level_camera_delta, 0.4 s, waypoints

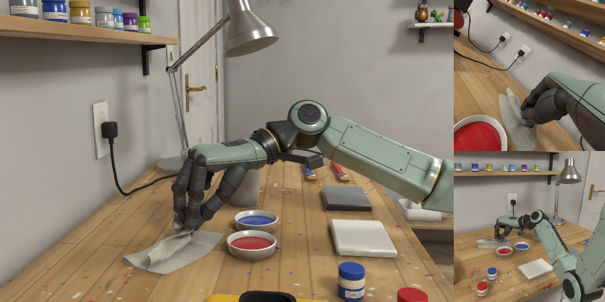R -62 261 692, -47 86 -17, -81 -50 -30, 0, tips 19 46 150, 31 58 149, 9 61 151, -14 52 67. Camera 313, 0 21 98, 100 2 0

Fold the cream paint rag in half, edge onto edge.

R501496499500499501500t501513495i499496499m499494497r500500500
